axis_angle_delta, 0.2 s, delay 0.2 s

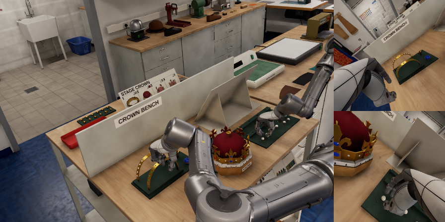R 545 -201 906, 0 0 -100, 100 10 0, 16, tips 16 35 133, 25 67 135, 7 68 134, -11 44 71. L 568 425 1101, 0 0 -100, -100 0 0, 14, tips 15 -29 134, 16 -71 135, 7 -47 79, -11 -44 71. Base. Camera -81 898 1797, 68 -53 -50, -66 -74 -11

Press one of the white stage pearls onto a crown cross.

right position: 0.0 0.1 0.0; rotation: 0.04 0.01 1.00 0.1; gripper: 2.0; thumb: 0.0 -0.2 0.0; index: 0.0 0.2 0.0; middle: 0.1 0.1 0.0; ring: 0.0 0.0 0.1
left position: 0.0 0.0 0.0; gripper: 1.6; thumb: 0.0 0.2 0.0; index: 0.0 -0.2 0.0; middle: 0.0 0.0 0.0
